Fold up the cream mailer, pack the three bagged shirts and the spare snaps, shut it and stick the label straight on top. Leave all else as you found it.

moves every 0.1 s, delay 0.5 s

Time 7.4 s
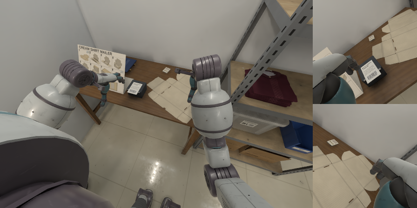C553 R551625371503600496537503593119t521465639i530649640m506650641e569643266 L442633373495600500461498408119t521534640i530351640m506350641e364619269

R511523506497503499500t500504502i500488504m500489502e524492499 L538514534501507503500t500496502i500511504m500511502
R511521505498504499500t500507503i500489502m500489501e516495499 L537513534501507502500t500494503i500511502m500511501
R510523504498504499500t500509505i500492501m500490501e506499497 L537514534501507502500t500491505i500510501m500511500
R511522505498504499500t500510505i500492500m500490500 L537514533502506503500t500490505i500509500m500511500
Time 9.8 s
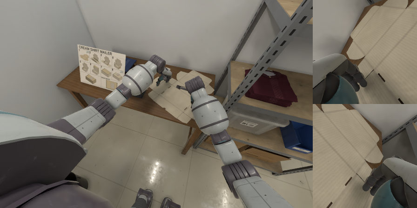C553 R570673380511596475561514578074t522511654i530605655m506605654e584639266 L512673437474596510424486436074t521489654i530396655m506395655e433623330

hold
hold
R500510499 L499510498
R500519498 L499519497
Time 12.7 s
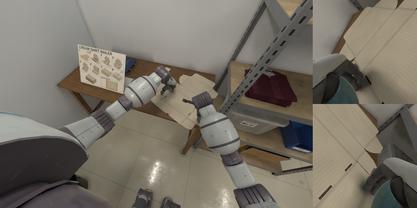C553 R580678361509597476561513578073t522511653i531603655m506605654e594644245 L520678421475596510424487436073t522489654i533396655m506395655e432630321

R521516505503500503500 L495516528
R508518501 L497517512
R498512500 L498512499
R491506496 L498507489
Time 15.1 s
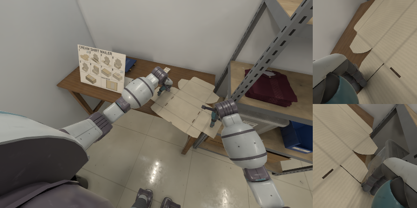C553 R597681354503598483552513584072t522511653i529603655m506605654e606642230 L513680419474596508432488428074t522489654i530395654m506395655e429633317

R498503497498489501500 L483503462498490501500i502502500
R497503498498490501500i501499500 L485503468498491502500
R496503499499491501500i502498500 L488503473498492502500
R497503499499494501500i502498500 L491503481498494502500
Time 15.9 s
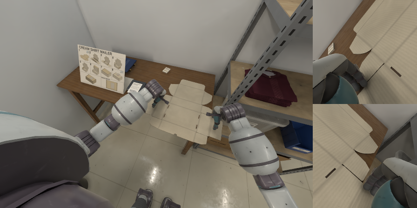C553 R598681351508598484527513595075t522511653i529607655m506605654e615638224 L500680390474596501454488412074t522489654i531395655m506395655e415643294

R470488500502498515500 L501485508488493493500t500494500i499504500m500503500
R462493496504498519500t500505500m500495500 L500489507485491491500t500499500i500501500
R461491497506499519500i500497500m500499500 L500487508486491491500t500498500i500502500
R462493496508499518500t500513499i500489500m500496499 L500489509486491491500t500501500i500499500
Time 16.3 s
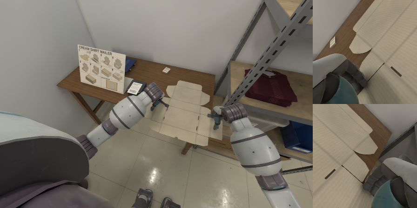C553 R598678351508598484523513596073t522511653i531605654m506605654e616637225 L499678386473596499458487410073t522489654i531397655m506395655e414642295

R463494497509500518500t500501500i500497500m500498500 L500490510486491491500
R464496497510500517500i500497500 L499491510486492491500
R463496497512500516500t500500501i500497500m500499500 L499491511486492492500
R464496496514500514500t500498500i500497500 L499493511486491492500
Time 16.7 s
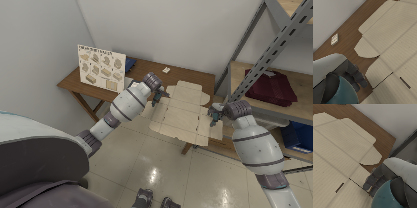C553 R583672352486598490517512598064t522518653i530605654m506599655e612640222 L500670389486597479466475409068t522486654i530398655m506398655e420641300

R465495496515501513500 L499494512486491491500
R466496496516500512500 L499494512486491491500
R467499496517500511500t500499500 L498494513486491491500
R469505496517499511500 L498495514487491491500
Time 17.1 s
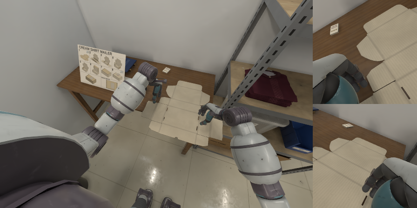C553 R567669351463593503515502599057t522521653i530598655m506597654e605645214 L500666393502591459473461412069t522487654i530398655m506398655e427640305

R473514496517499510500 L499497514487491492500
R484524497518498510500 L499497514487492492500
R494529497517499509500 L499498514486492491500
R503522499m500501500 L499502514486491491500
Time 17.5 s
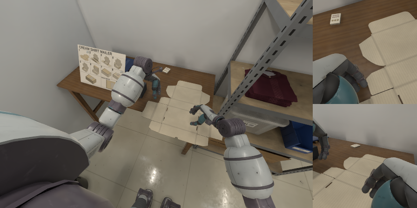C553 R554666351450584520515486598057t521519653i530597655m506596654e595649202 L500663397517582445477449417069t522487654i530398655m506398655e433638310

R503510500504500502500 L499505512487491492500
L497510507487491492500
R499501499 L497513503488492492500
L499511500492495495500
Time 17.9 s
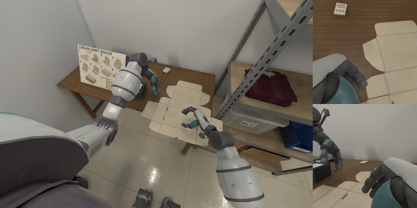C553 R544673350438567539517463591057t522519653i530597655m506596654e598647194 L501660402536564432479435427069t522487654i530398655m506398655e439635316

hold
L500499500
hold
hold
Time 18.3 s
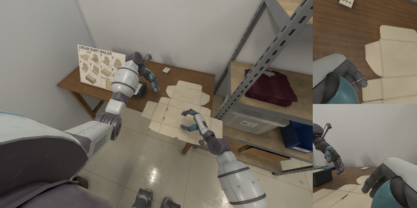C553 R545675350436565542518460590057t522519653i530597655m506597654e602645194 L501662406550548428479425437069t522487654i530398655m506398655e443634318

hold
L499500500
R499500499 L499500500
hold
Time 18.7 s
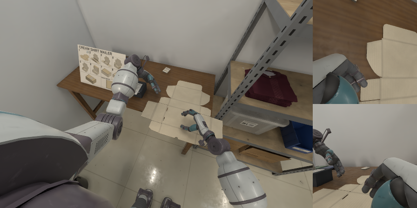C553 R545675350436565542518460590057t522519653i530597655m506597654e602645194 L501663405553543427479423440069t522487654i530398655m506398655e443634318

hold
hold
R501506502 L499502500
R502511503501499500500 L499504500
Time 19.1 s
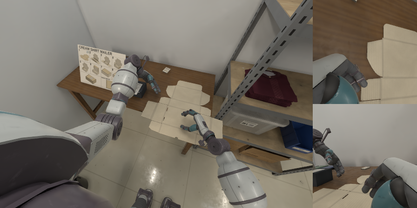C553 R545675350436565542518460590057t522519653i530597655m506597654e602645194 L500663405553543427479423439069t522487654i530398655m506398655e443634318

R501511500507499498500 L500505500500499500500
R499507496513499496500 L501504500
R500506493514500496500 L501504500
R502506494512500496500e551466526 L500504500
R501505495511500497500t497498500e532477521 L500505500
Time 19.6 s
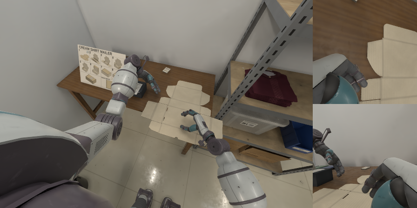C553 R545677351436565542517459590057t522519653i530597655m506597654e604644195 L500664405553543427479423439069t522487654i530398655m506398655e443634318

R498504495511499497500e519485518 L500504500
R498503495513499497500t496496500e515488518 L500503500
R498503495514498497500e509492516 L501502500
R498504496510498498500t496496501
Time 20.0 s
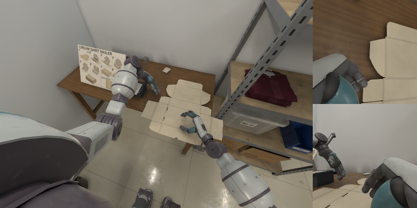C553 R545679349440560553514443581055t524521653i530597655m506597654e624631203 L500666406554543428479423439069t522487654i530398655m506398655e443634318

Rt496496501
hold
Rt497497500
hold
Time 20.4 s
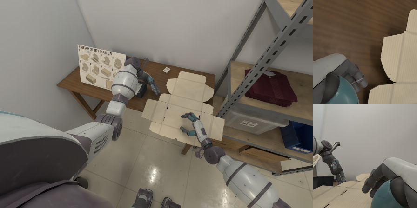C553 R545680348442553561512431571056t523521653i530597655m506597654e630627209 L500667406554543428479423439069t522487654i530398655m506398655e443634317

Rt499497500 L504501499500499499500
L518503494500497498500e500506493
Rt499498500 L533505487499495496500e500510487
L541505483498492494500e498513482
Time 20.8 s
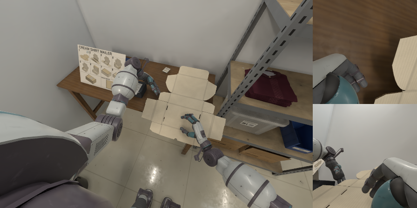C553 R544680347441550563510427567058t520519654i530597655m506597654e630627210 L500667405554543428479423439069t522487654i530398655m506398655e443634317

Rt500498499 L542505483497489491500e496514478
L541505484496487490500e498516475
R500501501499500501500 L537505486496488490500t500499500i500502500m500503500e501515477
R500501503493500502500 L524507493t500495500i500505500m500506500e503508486
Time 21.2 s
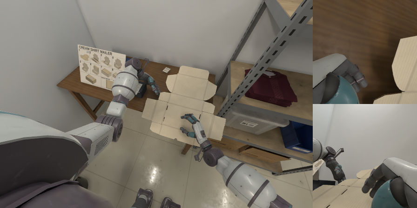C553 R544680347441550563510427567058t520519654i530597655m506597654e630627210 L507668403558541429480424439069t522487654i530398655m506398655e443636314

R501500505487501503500 L511507502499497497500t500492500i500508500e503501497
R501499506483501504500t499498501 L503505505t500496500i500505500m500506500
R500501505482501504500t499499501 Lt500496500i500505500m500505500
R499500505484500504500 Lt500496500
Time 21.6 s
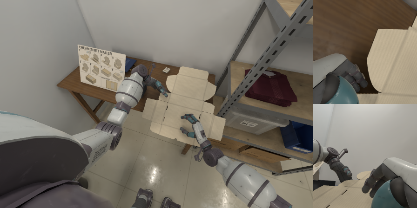C553 R544680347441550563510427568057t521519653i530597655m506597654e630626210 L524670397572531438480423439068t522487654i530398655m506398655e443642306

R500499503487500504500e437541467 Lt500501500i500501500
R503501502486501504500t499500500 Lt500496499i500504499m500502499
R504503504484501505500t500501500e449528489 Lt500498500i500501500m500500499
R504503505482501507500
